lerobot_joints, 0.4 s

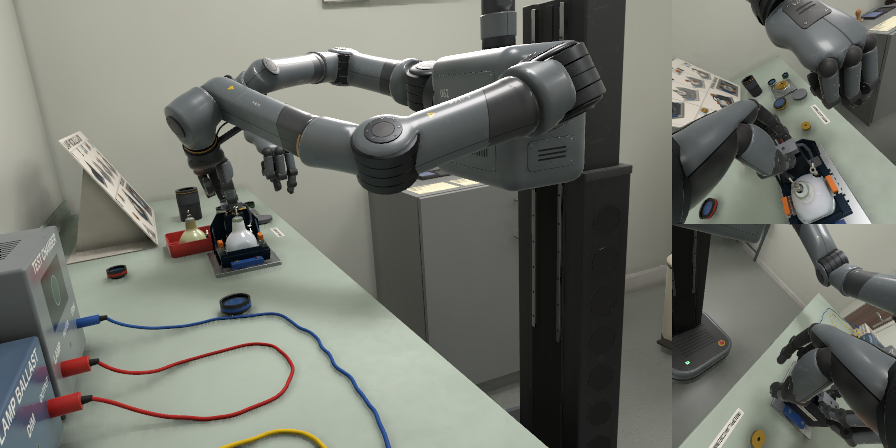R joints 83 88 -74 117 137 -68 -63, 463 -180 123, 0 0 -100, -23 97 0, 17, tips 17 23 123, 26 69 125, 6 44 74, -13 40 67. L joints 73 14 -42 69 89 -81 -23, 574 -142 110, -21 -4 -98, -6 100 -3, 14, tips 17 -31 123, 25 -62 125, 6 -62 124, -14 -43 56. Torso joints 579. Base. Camera 637 889 322, -25 -93 -26, -95 28 -10
{"right_j1.pos": 83.0, "right_j2.pos": 87.8, "right_j3.pos": -73.8, "right_j4.pos": 117.3, "right_j5.pos": 136.7, "right_j6.pos": -67.9, "right_j7.pos": -63.4, "right_grip.pos": 18, "right_thumb_x.pos": 17.0, "right_thumb_y.pos": 23.3, "right_thumb_z.pos": 123.4, "right_index_x.pos": 25.6, "right_index_y.pos": 69.5, "right_index_z.pos": 124.9, "right_middle_x.pos": 5.6, "right_middle_y.pos": 44.1, "right_middle_z.pos": 74.4, "right_ring_x.pos": -13.1, "right_ring_y.pos": 40.3, "right_ring_z.pos": 66.8, "left_j1.pos": 73.1, "left_j2.pos": 14.4, "left_j3.pos": -42.5, "left_j4.pos": 68.5, "left_j5.pos": 89.1, "left_j6.pos": -80.6, "left_j7.pos": -23.4, "left_grip.pos": 15, "left_thumb_x.pos": 16.7, "left_thumb_y.pos": -30.6, "left_thumb_z.pos": 123.2, "left_index_x.pos": 24.8, "left_index_y.pos": -61.6, "left_index_z.pos": 125.0, "left_middle_x.pos": 5.6, "left_middle_y.pos": -61.6, "left_middle_z.pos": 124.0, "left_ring_x.pos": -13.6, "left_ring_y.pos": -43.0, "left_ring_z.pos": 56.1, "t1.pos": 579.4, "forward.pos": 0.0, "left.pos": 0.0, "turn_left.pos": 0.0}

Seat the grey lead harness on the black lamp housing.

{"right_j1.pos": 83.0, "right_j2.pos": 87.7, "right_j3.pos": -73.8, "right_j4.pos": 117.1, "right_j5.pos": 136.7, "right_j6.pos": -68.0, "right_j7.pos": -63.4, "right_grip.pos": 18, "right_thumb_x.pos": 17.0, "right_thumb_y.pos": 22.9, "right_thumb_z.pos": 123.5, "right_index_x.pos": 26.0, "right_index_y.pos": 70.0, "right_index_z.pos": 124.9, "right_middle_x.pos": 5.6, "right_middle_y.pos": 43.8, "right_middle_z.pos": 73.7, "right_ring_x.pos": -13.2, "right_ring_y.pos": 40.2, "right_ring_z.pos": 67.5, "left_j1.pos": 72.9, "left_j2.pos": 14.3, "left_j3.pos": -42.6, "left_j4.pos": 68.3, "left_j5.pos": 89.0, "left_j6.pos": -80.6, "left_j7.pos": -23.6, "left_grip.pos": 1, "left_thumb_x.pos": 19.1, "left_thumb_y.pos": -49.8, "left_thumb_z.pos": 117.1, "left_index_x.pos": 23.8, "left_index_y.pos": -50.6, "left_index_z.pos": 121.5, "left_middle_x.pos": 5.6, "left_middle_y.pos": -53.2, "left_middle_z.pos": 120.5, "left_ring_x.pos": -13.5, "left_ring_y.pos": -43.0, "left_ring_z.pos": 56.5, "t1.pos": 579.2, "forward.pos": 0.0, "left.pos": 0.0, "turn_left.pos": 0.0}
